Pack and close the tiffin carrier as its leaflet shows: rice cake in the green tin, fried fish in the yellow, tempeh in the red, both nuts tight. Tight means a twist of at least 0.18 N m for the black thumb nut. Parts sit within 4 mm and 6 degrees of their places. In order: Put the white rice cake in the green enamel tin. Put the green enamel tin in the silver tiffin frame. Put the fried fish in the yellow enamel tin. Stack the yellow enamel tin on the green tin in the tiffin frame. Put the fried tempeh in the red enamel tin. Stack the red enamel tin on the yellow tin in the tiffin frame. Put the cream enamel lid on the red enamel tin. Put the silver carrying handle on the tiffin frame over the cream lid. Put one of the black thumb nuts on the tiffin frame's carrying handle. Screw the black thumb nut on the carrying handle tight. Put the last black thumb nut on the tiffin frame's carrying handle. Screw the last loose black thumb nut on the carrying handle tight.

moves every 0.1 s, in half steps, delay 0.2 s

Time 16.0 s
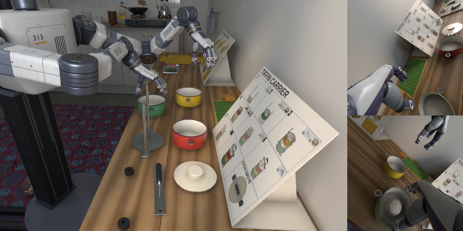C528 R473600482500600500600500506096t515488623i521606624m504606625r487607622l472604602e434552398 L530572499500600500425500566058t515490625i524417625m507417625r490460566l478461559e464573559

Rt500481488i500520487m500519487r500513492l499509494
Rt500483487i500518485m500518486r500520486l498516486
Rt501490491r500514489l498516485
Rm500506495r500509492
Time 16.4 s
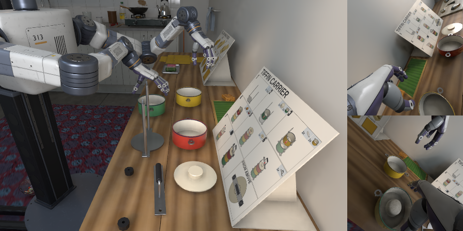C528 R473600482500600500600500506096t514474616i521620617m504618618r487615617l472609599e434552398 L530572499500600500425500566058t515490625i524417625m507417625r490460566l478461559e464573559

Rt500499498
Rr500502498l499503497
R500512500t500502502i500499501m500499501r500499501l500501499
R497534500t500505504i500497502m500498501r500499501
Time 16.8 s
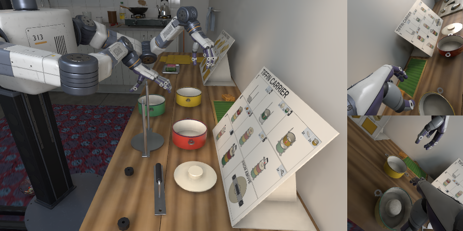C528 R473600482500600500600500506096t515464607i521630607m504630608r487630605l470624585e434552398 L530572499500600500425500566058t515490625i524417625m507417625r490460566l478461559e464573559

R497552500t500501501i500499501m500499501
R499558501e493540501
R500544500e493542501
R500526500
